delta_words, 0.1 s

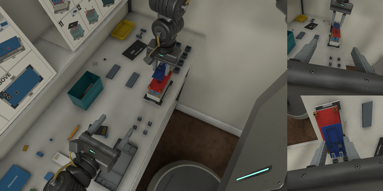R 80 607 477, 0 100 1, -89 0 45, 39. L -69 548 221, 46 20 86, 88 0 -47, 82. Base. Camera 1585, 2 86 51, 100 -2 0

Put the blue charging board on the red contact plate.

R right 2 down 18 near 14 tipaway 0 close 9 L right 0 B500500500
